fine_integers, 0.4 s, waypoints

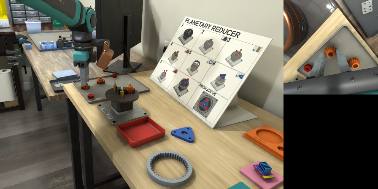R 415 468 37, 0 -1 -100, 41 91 -1, 30. Camera 255 -378 394, 39 81 -43, 91 -41 5
41528,46842,3723,6559,30721,-111,2967

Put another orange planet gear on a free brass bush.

41613,46925,2880,6560,30714,-92,2967
